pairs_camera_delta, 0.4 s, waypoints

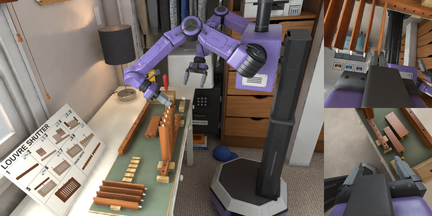R 181 -139 1286, -26 96 -7, -85 -20 49, 94. L 33 -24 1052, 80 58 16, 20 -51 84, 7. Base. Camera 746, -9 -86 -50

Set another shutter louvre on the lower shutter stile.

R: position x=+0 y=+0 z=+0 | L: position x=+6 y=+2 z=-2 rotation rx=+0.0 ry=+0.1 rz=+0.0 grip=-7 | base forward=+0 left=+0 turn_left=+0.0
